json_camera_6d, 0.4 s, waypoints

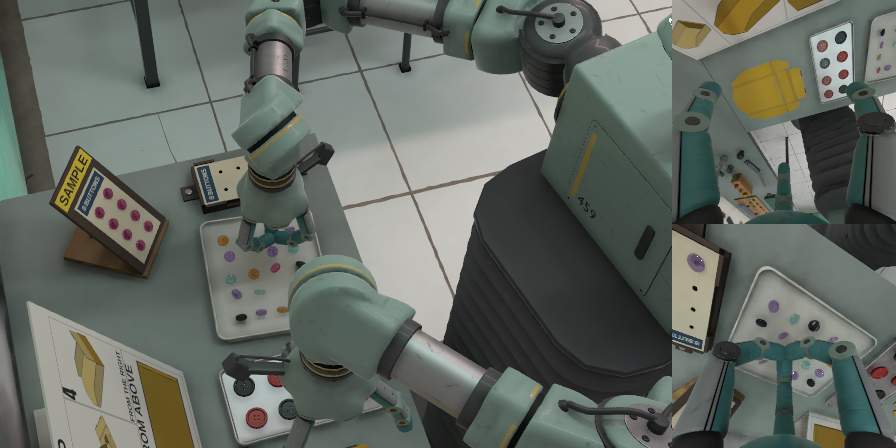R -86 19 1522, -4 54 84, 22 82 -52, 0, tips 0 -7 134, 7 4 134, -6 4 134. L -11 204 1171, -4 55 83, -48 -74 47, 142, tips 0 82 147, 71 -41 147, -71 -41 147. Base. Camera 1331, 4 -55 -84
{"right": {"position": [-0.086, 0.019, 1.522], "rotation": [0.974, -0.165, 0.153, 0.221, 0.824, -0.521], "gripper": 0.000, "thumb": [0.000, -0.007, 0.134], "index": [0.007, 0.004, 0.134], "middle": [-0.006, 0.004, 0.134]}, "left": {"position": [-0.011, 0.204, 1.171], "rotation": [-0.876, 0.383, -0.293, -0.480, -0.743, 0.466], "gripper": 0.142, "thumb": [0.000, 0.082, 0.147], "index": [0.071, -0.041, 0.147], "middle": [-0.071, -0.041, 0.147]}, "base": [0.000, 0.000, 0.000]}

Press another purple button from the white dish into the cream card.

{"right": {"position": [-0.086, 0.023, 1.527], "rotation": [0.976, -0.158, 0.149, 0.214, 0.824, -0.524], "gripper": 0.000, "thumb": [0.000, -0.001, 0.130], "index": [0.001, 0.000, 0.129], "middle": [0.000, 0.000, 0.129]}, "left": {"position": [-0.010, 0.204, 1.171], "rotation": [-0.876, 0.383, -0.293, -0.480, -0.743, 0.466], "gripper": 0.142, "thumb": [0.000, 0.082, 0.147], "index": [0.071, -0.041, 0.147], "middle": [-0.071, -0.041, 0.147]}, "base": [0.000, 0.000, 0.001]}
